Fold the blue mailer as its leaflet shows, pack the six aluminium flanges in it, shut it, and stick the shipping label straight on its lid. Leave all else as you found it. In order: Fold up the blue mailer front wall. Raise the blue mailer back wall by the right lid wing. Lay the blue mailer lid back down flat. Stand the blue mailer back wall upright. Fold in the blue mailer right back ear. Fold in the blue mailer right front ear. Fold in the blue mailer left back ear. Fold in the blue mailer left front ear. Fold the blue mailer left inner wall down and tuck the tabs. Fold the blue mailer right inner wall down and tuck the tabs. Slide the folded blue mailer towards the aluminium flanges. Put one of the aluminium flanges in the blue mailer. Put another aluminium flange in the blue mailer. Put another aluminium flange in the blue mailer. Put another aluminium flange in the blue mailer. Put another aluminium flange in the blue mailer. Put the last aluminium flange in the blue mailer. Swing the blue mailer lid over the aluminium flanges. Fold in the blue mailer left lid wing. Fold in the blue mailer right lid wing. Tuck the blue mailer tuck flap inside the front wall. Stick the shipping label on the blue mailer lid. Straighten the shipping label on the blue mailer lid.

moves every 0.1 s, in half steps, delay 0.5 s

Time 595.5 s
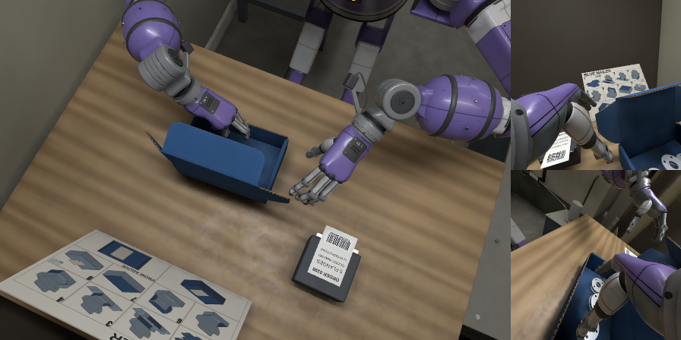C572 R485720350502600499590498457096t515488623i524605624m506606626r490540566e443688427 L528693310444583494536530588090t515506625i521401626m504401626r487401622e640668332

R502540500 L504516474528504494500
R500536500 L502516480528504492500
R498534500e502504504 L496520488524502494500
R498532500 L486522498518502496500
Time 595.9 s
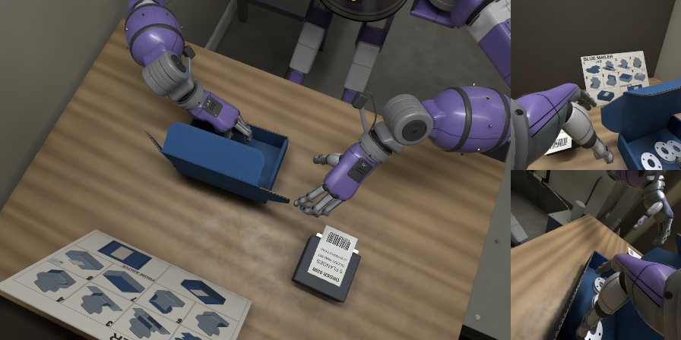C572 R486724350502600500591498459096t515488623i524605625m506606625r490540566e444690427 L531696306449585513539509592090t515506625i521401626m504401626r487400622e640666333

R498528500 L468524508510502498500
R500524502 L450522518
R500518500 L448518520
R500514500 L460514516
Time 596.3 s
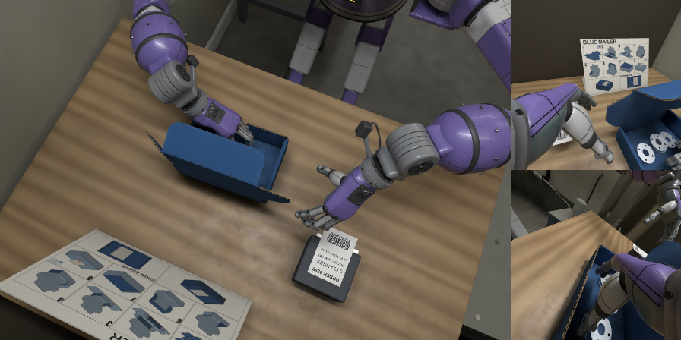C572 R486733350502600500591498459096t515488623i524605625m506606625r490540566e445694427 L532699302454582532542488590090t515506625i521401626m504401626r487400622e637664331

R500508500 L478508508
hold
hold
hold
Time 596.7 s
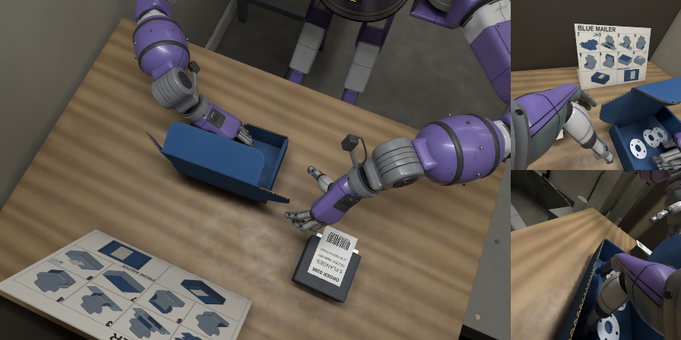C572 R486739350502600500591498459096t515488623i524605625m506606625r490540566e445695428 L524704304456580541543479588090t515506625i521401626m504401626r487400622e628666328

R500502500
R500504500
R502508500
R500508500
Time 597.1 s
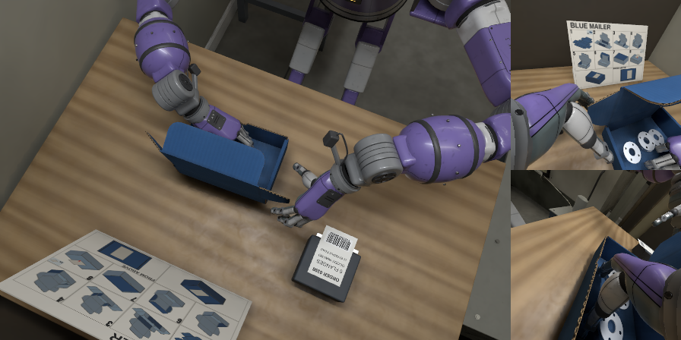C572 R486741350502600499591498459096t515488623i524605625m506606625r490540566e445695428 L520705305455580540542479588090t515506625i521401626m504401626r487400622e625667327

R498508500
R498508498
R500508500
R500508500
R500500500
